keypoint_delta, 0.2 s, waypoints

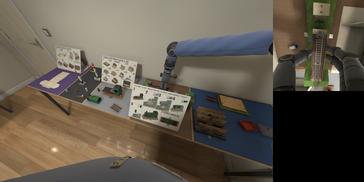R 242 607 598, -2 100 -2, -32 -2 -95, 38, tips 0 -30 176, 15 31 178, -15 31 178. Base. Camera 749, 0 74 68, 100 0 0

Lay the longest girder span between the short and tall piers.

R500505500495501486504501514t500518494i500486496m500486496 B500500500
